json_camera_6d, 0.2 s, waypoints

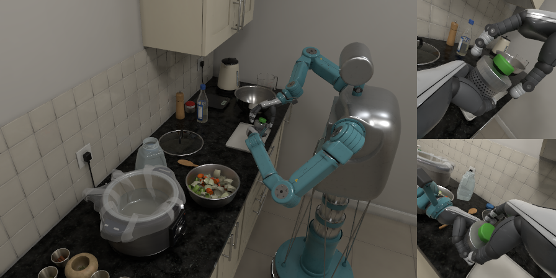R 259 -81 1641, -27 94 22, -96 -27 -4, 79, tips 15 1 125, 21 94 126, 4 96 125. L 270 -31 1682, 68 2 73, 67 38 -64, 20, tips 15 -33 122, 21 -73 124, 4 -63 122. Base. Camera 1947, 3 -84 -55
{"right": {"position": [0.259, -0.081, 1.641], "rotation": [-0.022, 0.227, -0.974, -0.962, -0.270, -0.041], "gripper": 0.079, "thumb": [0.015, 0.001, 0.125], "index": [0.021, 0.094, 0.126], "middle": [0.004, 0.096, 0.125]}, "left": {"position": [0.270, -0.031, 1.682], "rotation": [0.291, -0.925, -0.243, 0.673, 0.378, -0.635], "gripper": 0.020, "thumb": [0.015, -0.033, 0.122], "index": [0.021, -0.073, 0.124], "middle": [0.004, -0.063, 0.122]}, "base": [0.000, 0.000, 0.000]}

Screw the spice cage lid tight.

{"right": {"position": [0.258, -0.076, 1.641], "rotation": [-0.023, 0.227, -0.974, -0.962, -0.271, -0.041], "gripper": 0.082, "thumb": [0.015, -0.003, 0.124], "index": [0.021, 0.096, 0.125], "middle": [0.003, 0.096, 0.125]}, "left": {"position": [0.271, -0.031, 1.682], "rotation": [0.293, -0.925, -0.242, 0.673, 0.379, -0.635], "gripper": 0.006, "thumb": [0.020, -0.064, 0.109], "index": [0.021, -0.059, 0.122], "middle": [0.004, -0.057, 0.120]}, "base": [0.000, 0.000, 0.000]}
